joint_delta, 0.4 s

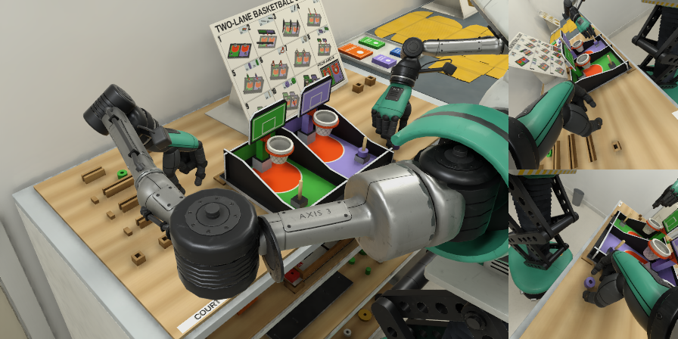R joints 57 74 -64 112 114 -73 -65, 349 -227 28, -18 -2 -98, -11 99 0, 23, tips 15 20 125, 15 74 126, 7 44 74, -9 41 66, -21 39 60. L joints 92 67 -84 83 125 -87 -71, 470 314 130, -14 0 -99, -3 100 0, 14, tips 15 -27 124, 15 -68 125, 7 -44 74, -10 -41 66, -21 -39 59. Torso joints 256. Base. Camera -109 700 707, 57 -54 -62, -69 -72 0

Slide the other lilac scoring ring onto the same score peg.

R499500499501498502500499t500500500i499500500m500500500r500500500l500500500 L500500500500500500500499t500500500i500500500m500501499r500500500l500500500 B500500500
